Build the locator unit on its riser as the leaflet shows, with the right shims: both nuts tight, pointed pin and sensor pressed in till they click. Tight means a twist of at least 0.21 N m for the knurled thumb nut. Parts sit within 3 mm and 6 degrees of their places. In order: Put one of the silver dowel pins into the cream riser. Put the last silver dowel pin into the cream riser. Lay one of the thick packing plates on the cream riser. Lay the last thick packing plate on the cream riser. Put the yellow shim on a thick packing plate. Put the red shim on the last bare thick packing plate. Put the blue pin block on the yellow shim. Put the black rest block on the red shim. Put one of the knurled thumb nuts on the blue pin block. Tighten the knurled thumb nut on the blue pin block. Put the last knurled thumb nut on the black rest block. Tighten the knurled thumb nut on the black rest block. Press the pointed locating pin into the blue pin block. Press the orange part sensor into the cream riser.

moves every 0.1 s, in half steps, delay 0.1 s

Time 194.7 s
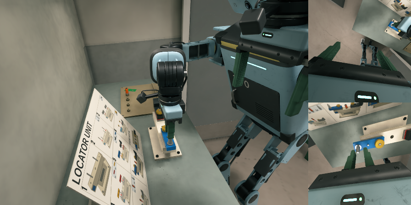C531 R509602367500600500484500599024e517557443 L549545326499600500463499593110e611527296

R462486592
R455500606
R455504606
R457506604
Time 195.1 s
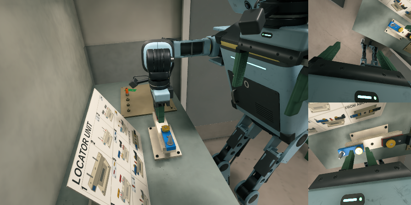C531 R500599387499600499484501599034e509556460 L549545326499600500463499593110e611527296

R457506604502500498500
R457508604
R457508606
R459510604
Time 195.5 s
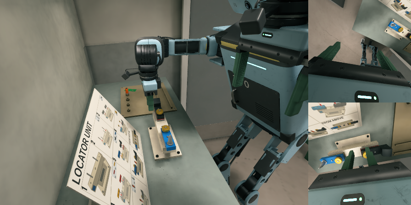C531 R491601409500600500484500599034e505558481 L549545326499600500463499593110e611527296

R459510604
R457512604
R457512604500498498500e516502583
R457512604
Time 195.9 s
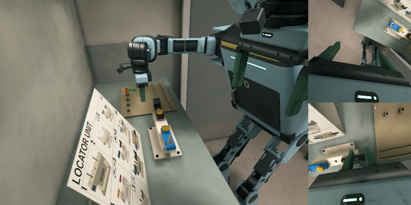C531 R482603431500600500484500599034e506560501 L549545326499600500463499593110e611527296

R457512604
R457516602
R457516602
R457516604
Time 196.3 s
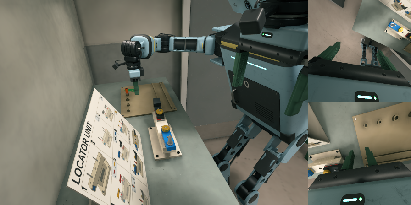C531 R472606454500600500483500599034e510562517 L549545326499600500463499593110e611527296

R457518604
R457520602
R457520602500500500500
R457522602e522498535
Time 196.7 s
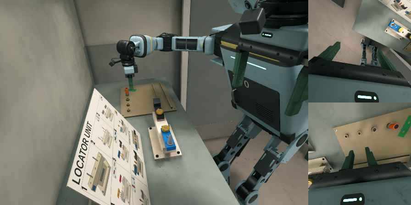C531 R463610476500600500483500599034e516563529 L549545326499600500463499593110e611527296

R459524600
R461528594
R464532584
R471534567
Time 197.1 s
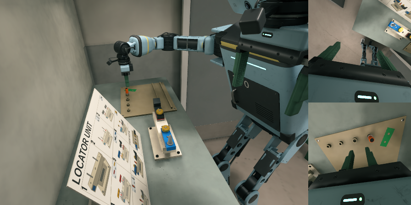C531 R454615497500600500483500599034e520564535 L549545326499600500463499593110e611527296

R480534547500500500500
R491528526
R498522508
R500514500
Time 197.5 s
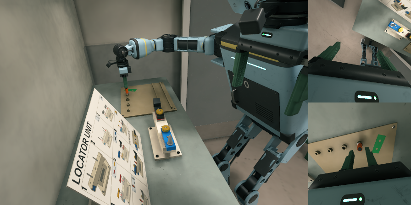C531 R450622506500600500483500599034e521566536 L549545326499600500463499593110e611527296

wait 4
R500500500
hold
hold
R500510500
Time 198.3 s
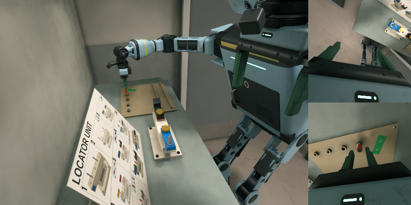C531 R450623506500600500483500599034e521567536 L549545326499600500463499593110e611527296

R500522500
R500534500
R498540500
R498534500
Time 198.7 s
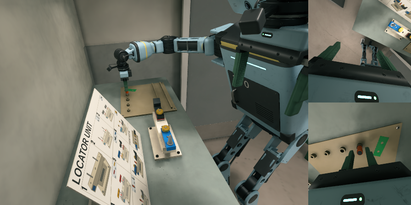C531 R450629506500600500483500599034e521568535 L549545326499600500463499593110e611527296

R500524500
R500514500
hold
R500500500
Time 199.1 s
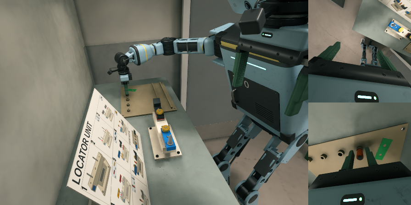C531 R450633506500600500483500599034e521570535 L549545326499600500463499593110e611527296

R500500500500500500466
hold
R500500500
hold
hold
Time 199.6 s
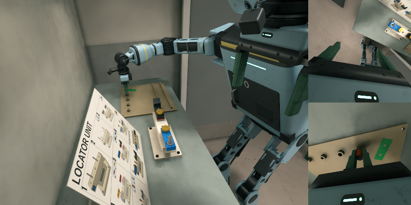C531 R450633506500600500483500599017e521570535 L549545326499600500463499593110e611527296

hold
R500480500
R502460496
R511446479
R522442457
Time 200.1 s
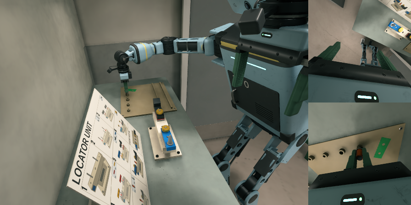C531 R450629505500600500483500599017e521569535 L549545326499600500463499593110e611527296

R533442434
R540446418e492480492
R544452410e491480488
R546456408
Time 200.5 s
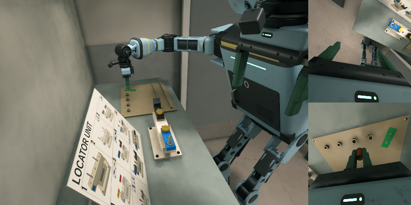C531 R457617492500600500483500599017e520565535 L549545326499600500463499593110e611527296

R546462408
R547462404500500500500
R547466404
R547468404
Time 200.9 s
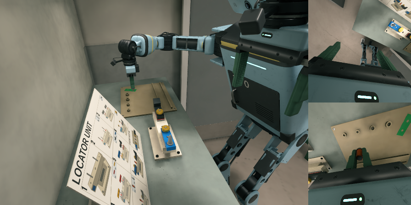C531 R467608472500600500483500599017e517562530 L549545326499600500463500593110e611527296

R549470404
R549472402e473484443
R549476402
R549480400500500500500
